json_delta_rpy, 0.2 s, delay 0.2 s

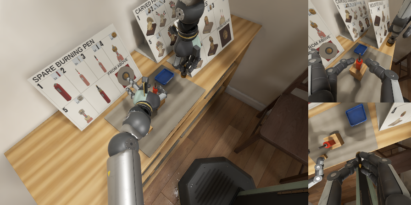R 493 -124 231, -2 -6 -100, -27 -96 7, 7, tips 0 -12 145, 23 9 147, 0 13 147, -23 9 147. L 545 6 188, 44 -78 -44, -87 -48 -2, 24, tips 0 22 144, 23 -99 132, 0 -19 145, -23 -102 130. Base. Camera 266 284 717, 37 -37 -85, -75 -66 -5

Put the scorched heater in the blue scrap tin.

{"right": {"position": {"x": -10.1, "y": -14.1, "z": -9.6}, "rotation": {"roll": -0.1, "pitch": -0.1, "yaw": -6.9}, "grip": 0.00}, "left": {"position": {"x": 0.0, "y": -0.6, "z": 0.8}, "rotation": {"roll": 0.2, "pitch": 0.2, "yaw": 0.4}, "grip": 0.23, "thumb": {"thumb_x": 0.0, "thumb_y": 3.5, "thumb_z": 0.5}, "index": {"index_x": 0.0, "index_y": -1.4, "index_z": -1.5}, "middle": {"middle_x": 0.0, "middle_y": -4.3, "middle_z": 1.6}, "ring": {"ring_x": 0.0, "ring_y": -1.8, "ring_z": -1.6}}}
